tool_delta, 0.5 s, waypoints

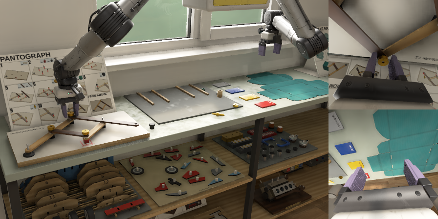R 548 411 1808, 0 100 0, 87 0 50, 94. L -347 534 1257, 0 100 0, -89 0 -45, 32. Base. Camera 600, 1 38 93, 100 -2 0

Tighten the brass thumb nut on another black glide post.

R500500500 L500499500499500380500 B500500500
